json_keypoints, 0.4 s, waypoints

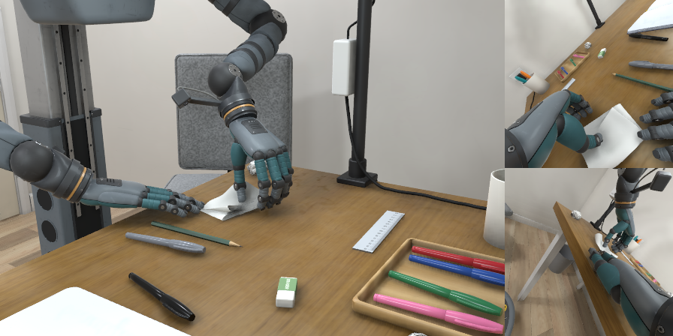R 241 -114 697, 20 22 -95, 62 72 30, 30, tips 55 104 74, 27 143 97, 4 154 101, -18 145 97, -40 123 85. L 390 3 761, 6 -9 -99, -94 34 -8, 43, tips 19 -17 125, 21 -75 125, 4 -75 125, -12 -76 122, -28 -78 110. Camera 869 -703 1085, -54 79 -30, 83 56 -2
{"right": {"points": [216.9, -140.6, 811.8, 225.8, -131.7, 689.9, 256.8, -95.6, 705.0], "thumb": [55.3, 103.8, 74.1], "index": [26.7, 143.4, 97.1], "middle": [4.2, 154.3, 100.9], "ring": [-17.7, 144.9, 96.9], "little": [-39.6, 122.5, 84.7]}, "left": {"points": [382.9, 13.6, 879.9, 360.2, 14.0, 757.9, 419.3, -7.4, 763.2], "thumb": [18.9, -17.0, 124.9], "index": [20.9, -75.0, 125.2], "middle": [3.8, -75.1, 125.1], "ring": [-12.3, -75.6, 121.8], "little": [-28.0, -77.9, 109.6]}}

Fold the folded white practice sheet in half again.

{"right": {"points": [216.0, -142.7, 803.3, 225.4, -131.7, 682.9, 247.5, -106.2, 692.1], "thumb": [56.0, 104.3, 74.2], "index": [26.8, 143.3, 97.2], "middle": [3.1, 131.2, 120.4], "ring": [-17.8, 144.9, 96.9]}, "left": {"points": [382.5, 2.2, 878.6, 360.3, 10.0, 757.5, 411.6, -15.3, 760.0], "thumb": [4.8, -22.3, 122.7], "index": [20.7, -74.9, 125.1], "middle": [3.6, -74.8, 124.8], "ring": [-12.4, -75.5, 121.7], "little": [-28.0, -77.4, 109.5]}}
